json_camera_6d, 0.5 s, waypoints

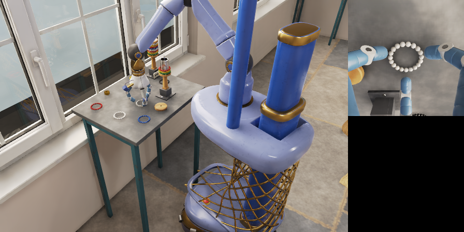R -157 -73 1423, 2 80 60, -40 -55 74, 59, tips 0 -37 139, 32 19 139, -32 18 138. Base. Camera 1609, -2 -80 -60
{"arm": {"position": [-0.157, -0.073, 1.423], "rotation": [-0.918, 0.255, -0.303, -0.395, -0.546, 0.739], "gripper": 0.059, "thumb": [0.000, -0.037, 0.139], "index": [0.032, 0.019, 0.139], "middle": [-0.032, 0.018, 0.138]}, "base": [0.000, 0.000, 0.000]}

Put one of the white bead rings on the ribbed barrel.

{"arm": {"position": [-0.157, -0.065, 1.429], "rotation": [-0.913, 0.258, -0.315, -0.407, -0.539, 0.738], "gripper": 0.056, "thumb": [0.000, -0.035, 0.137], "index": [0.030, 0.018, 0.136], "middle": [-0.030, 0.017, 0.136]}, "base": [0.000, 0.000, 0.000]}
